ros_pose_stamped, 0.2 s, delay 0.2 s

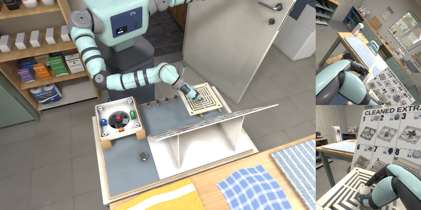R 637 71 945, 16 69 -71, 97 -22 0, 9, tips 12 25 104, 13 56 105, 6 37 53. L 468 416 1278, 31 -95 -10, -86 -32 40, 81, tips 13 10 103, 18 -89 104, 3 -89 105. Base. Camera 984 -410 1630, -49 34 -80, 58 82 -1
right_pose: {position: {x: 0.6365, y: 0.0711, z: 0.9449}, orientation: {x: -0.722, y: -0.575, z: -0.301, w: 0.238}}
right_gripper: {position: 0.0091}
right_thumb: {thumb_x: 0.0123, thumb_y: 0.0248, thumb_z: 0.1041}
right_index: {index_x: 0.0129, index_y: 0.0556, index_z: 0.1047}
right_middle: {middle_x: 0.0058, middle_y: 0.0374, middle_z: 0.0533}
left_pose: {position: {x: 0.4677, y: 0.4160, z: 1.2781}, orientation: {x: 0.676, y: -0.303, z: 0.452, w: 0.497}}
left_gripper: {position: 0.0806}
left_thumb: {thumb_x: 0.0127, thumb_y: 0.0103, thumb_z: 0.1033}
left_index: {index_x: 0.0178, index_y: -0.0890, index_z: 0.1043}
left_middle: {middle_x: 0.0034, middle_y: -0.0895, middle_z: 0.1053}
base: {forward: 0.0000, left: 0.0000, turn_left: 0.000}

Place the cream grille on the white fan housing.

right_pose: {position: {x: 0.6091, y: -0.0167, z: 0.9818}, orientation: {x: -0.722, y: -0.576, z: -0.300, w: 0.239}}
right_gripper: {position: 0.0000}
right_thumb: {thumb_x: 0.0138, thumb_y: 0.0398, thumb_z: 0.0994}
right_index: {index_x: 0.0150, index_y: 0.0415, index_z: 0.1002}
right_middle: {middle_x: 0.0058, middle_y: 0.0374, middle_z: 0.0532}
left_pose: {position: {x: 0.4675, y: 0.4154, z: 1.2781}, orientation: {x: 0.677, y: -0.303, z: 0.452, w: 0.496}}
base: {forward: -0.0001, left: -0.0002, turn_left: 0.000}
